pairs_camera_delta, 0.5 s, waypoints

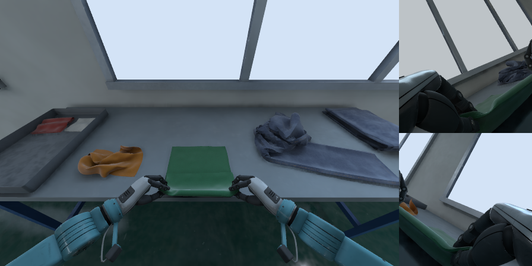R 119 193 455, -61 27 75, -31 -95 9, 2, tips 16 35 126, 22 51 126, 4 53 126. L -120 192 455, 60 27 75, -31 95 -9, 0, tips 15 -37 125, 23 -51 126, 7 -52 126. Base. Head 0 40. Camera 500, 0 -77 -64

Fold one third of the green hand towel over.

R: position x=-1 y=-18 z=+0 rotation rx=-9.8 ry=-1.2 rz=-2.7 grip=-2 thumb thumb_x=+4 thumb_y=+36 thumb_z=-16 index index_x=-4 index_y=-20 index_z=-10 middle middle_x=+1 middle_y=-10 middle_z=-6 | L: position x=-1 y=-17 z=+0 rotation rx=-9.9 ry=+1.3 rz=+2.8 thumb thumb_x=+3 thumb_y=-33 thumb_z=-15 index index_x=-4 index_y=+21 index_z=-10 middle middle_x=-2 middle_y=+12 middle_z=-6
